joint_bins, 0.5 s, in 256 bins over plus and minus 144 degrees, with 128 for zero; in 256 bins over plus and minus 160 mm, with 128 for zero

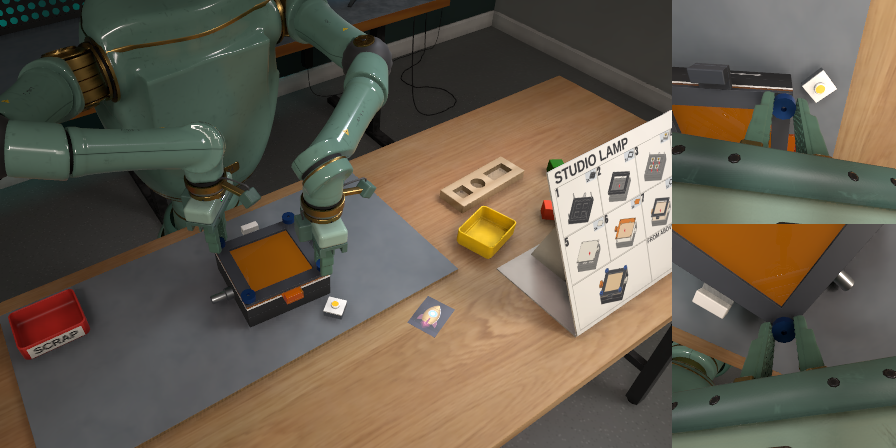R joints 121 41 -116 128 -110 85 -162, 397 -161 89, 0 0 -100, 63 -78 0, 22. L joints 104 -4 -99 58 129 -100 161, 563 -48 88, -1 -1 -100, 94 -35 0, 22. Torso joints 255. Base. Camera 1107 -466 828, -56 46 -69, 64 77 -1

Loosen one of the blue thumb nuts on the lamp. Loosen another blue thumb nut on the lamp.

126 129 131 128 126 131 167 86 124 129 135 129 123 122 91 86 127 128 128 128
